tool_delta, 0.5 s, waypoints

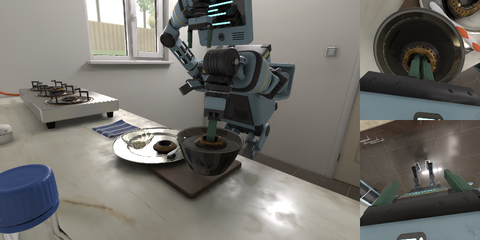R 91 -64 1021, 0 100 0, -69 0 73, 110. L 85 212 493, -10 99 -13, 20 15 97, 5. Camera 299, 0 29 96, 100 -2 0

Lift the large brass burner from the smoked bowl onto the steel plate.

R500500500 L499500449500500500507
